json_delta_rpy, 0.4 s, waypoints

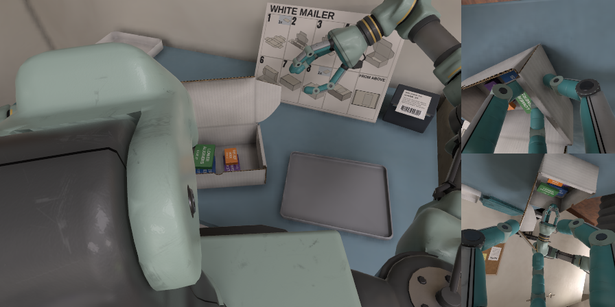R 575 -211 1103, -5 81 -59, -98 8 19, 57, tips 0 -36 147, 31 18 147, -32 18 147. L 464 119 918, 1 -31 -95, -4 95 -31, 3, tips 0 16 145, 5 -4 146, -5 -5 146. Base. Camera -13 -47 1511, 65 3 -76, -3 -100 -6

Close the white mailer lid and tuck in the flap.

{"right": {"position": {"x": 14.0, "y": 6.7, "z": -2.6}, "rotation": {"roll": -18.0, "pitch": -21.4, "yaw": 33.7}, "grip": 0.29, "thumb": {"thumb_x": 0.0, "thumb_y": 5.8, "thumb_z": -0.8}, "index": {"index_x": -5.8, "index_y": -3.6, "index_z": -1.2}, "middle": {"middle_x": 5.8, "middle_y": -3.6, "middle_z": -1.2}}, "left": {"position": {"x": 0.1, "y": 0.4, "z": -1.6}, "rotation": {"roll": -0.2, "pitch": 0.1, "yaw": 0.0}, "grip": 0.18, "thumb": {"thumb_x": 0.0, "thumb_y": -23.4, "thumb_z": -14.2}, "index": {"index_x": -29.5, "index_y": 18.6, "index_z": -27.8}, "middle": {"middle_x": 27.6, "middle_y": 17.6, "middle_z": -26.0}}, "base": {"forward": 0.0, "left": -0.1, "turn_left": 0.0}}
